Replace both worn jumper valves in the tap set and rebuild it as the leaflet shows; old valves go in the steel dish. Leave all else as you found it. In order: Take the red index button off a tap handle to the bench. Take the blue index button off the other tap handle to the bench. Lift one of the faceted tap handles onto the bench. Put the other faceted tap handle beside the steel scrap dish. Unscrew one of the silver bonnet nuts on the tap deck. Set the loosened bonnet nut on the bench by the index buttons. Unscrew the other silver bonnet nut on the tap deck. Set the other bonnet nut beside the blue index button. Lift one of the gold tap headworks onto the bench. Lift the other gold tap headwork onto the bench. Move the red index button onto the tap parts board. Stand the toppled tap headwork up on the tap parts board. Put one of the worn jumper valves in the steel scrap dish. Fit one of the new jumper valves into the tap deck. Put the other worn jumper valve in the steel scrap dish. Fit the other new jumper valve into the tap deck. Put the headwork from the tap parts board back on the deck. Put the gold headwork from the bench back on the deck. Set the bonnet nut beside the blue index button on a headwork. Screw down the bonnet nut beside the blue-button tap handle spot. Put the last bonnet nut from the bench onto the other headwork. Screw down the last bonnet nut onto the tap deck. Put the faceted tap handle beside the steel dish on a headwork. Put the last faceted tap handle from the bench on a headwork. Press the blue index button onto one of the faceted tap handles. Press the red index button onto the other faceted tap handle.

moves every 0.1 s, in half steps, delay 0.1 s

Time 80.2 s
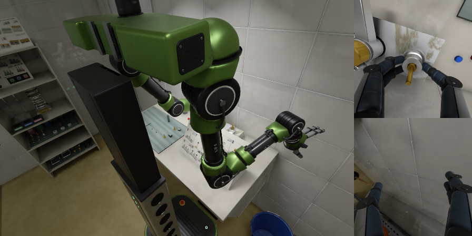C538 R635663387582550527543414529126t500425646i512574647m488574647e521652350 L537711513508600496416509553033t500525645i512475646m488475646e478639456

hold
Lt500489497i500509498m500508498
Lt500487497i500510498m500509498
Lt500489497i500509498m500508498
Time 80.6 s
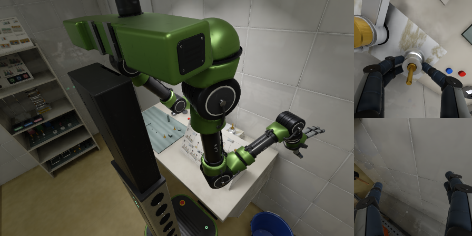C538 R635663387582550527543414529126t500425646i512574647m488574647e521652350 L537710513508600498404508528034t500525645i512474646m488475646e481637458

Lt500487497
Lt500490497i500507498m500507498
L499498498499506498500t500496499i500503499m500502499
L499498498499512498500t500501500i500499500m500499500
L497498499500528500500t500502500i500498500m500498500
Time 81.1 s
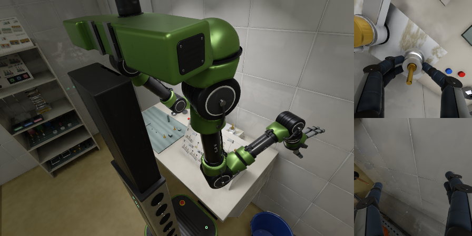C538 R635663387582550527543414529126t500425646i512574647m488574647e521652350 L537710513508600498404508528035t500526645i512474646m488475646e481637458

L497498499500548500500t500503500i500497500m500496500
L498500501500576500500t500504500i500496500m500495500
L500500500500600500500t500504500
L499498503502618499500
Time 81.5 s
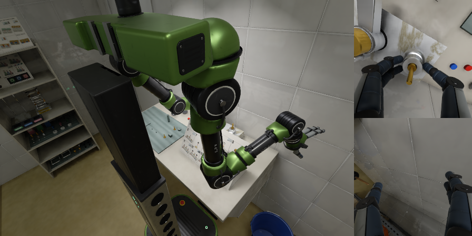C538 R635663387582550527543414529126t500425646i512574647m488574647e521652350 L537710513508600495413509548041t500530645i512471647m488471646e479638457

L498498501502626499500
L498498501502632499500i500499500
L498498501503634501500
L500498500502634499500
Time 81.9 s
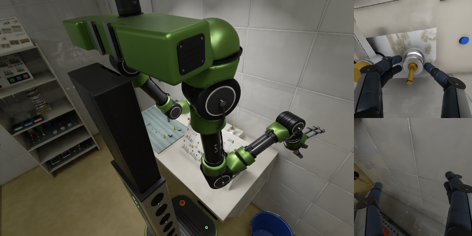C538 R635663387582550527543414529126t500425646i512574647m488574647e522652350 L537710513504599491459510591046t500532645i512469647m488469646e473643452

L500498500503630498500
L500498500503616498500
L499498503503594498500
L499498503503562498500
